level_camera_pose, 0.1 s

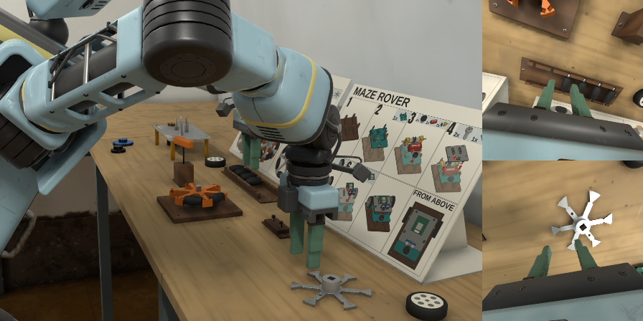R 108 381 866, 0 100 0, 36 0 -93, 46. L 29 360 1344, 0 100 -1, -43 1 90, 31. Base. Camera 430, 0 26 97, 100 -2 0
R527595467500600500536500407046 L507590586500600499457501590031 B500500500

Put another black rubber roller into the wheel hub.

L509593590500600500463500593031
